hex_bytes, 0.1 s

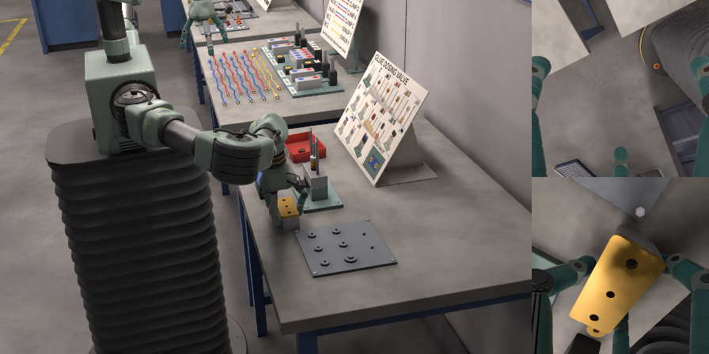R -14 837 1426, 10 99 2, -98 10 -17, 64, tips 0 -36 148, 36 22 147, -36 22 148. L -233 540 2026, 0 100 0, 25 0 -97, 142, tips 0 82 147, 71 -41 147, -71 -41 147. Base. Camera 864, -3 45 89, 100 7 0

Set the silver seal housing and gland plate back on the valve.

800800800800800800CBE80086F7EC7CA7D67FA83D7CF7F4800800800800800800000800800800800800800800800800800800800
